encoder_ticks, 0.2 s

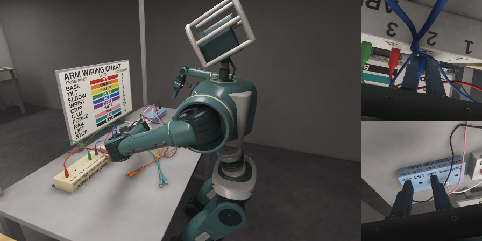R joints 63 88 -57 84 90 -76 -4, 445 -581 194, 35 0 -94, 0 100 0, 30. L joints 66 8 -94 84 7 -76 93, 584 -33 69, 86 0 -51, -1 100 0, 13. Torso joints 404. Base. Camera -63 753 598, 30 -87 -39, -94 -33 3
2766,3052,1401,3005,3075,1183,1997,30,2802,2137,973,3004,2125,1184,3107,13,404,0,0,2048

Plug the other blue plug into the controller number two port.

2767,3047,1402,3000,3072,1180,1996,30,2795,2132,971,2984,2131,1197,3104,0,403,0,0,2048
